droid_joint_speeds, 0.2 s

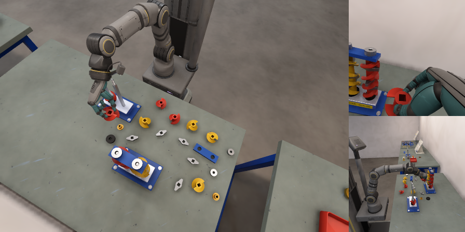R joints 1 9 -2 76 18 52 19, 572 49 992, 15 48 -86, 95 -30 0, 13, tips 12 21 104, 13 56 105, 6 37 55. Torso joints 314. Base. Camera 707 327 1502, -41 -12 -90, -44 90 8

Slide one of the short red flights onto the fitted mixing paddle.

[0.38, -0.33, -0.21, 0.02, 0.31, 0.48, -0.42, 1.00, 0.000, 0.000, 0.000, 0.000, 0.000, 0.000, 0.000, 0.000, 0.000, 0.000, 0.000, 0.000, 0.00]
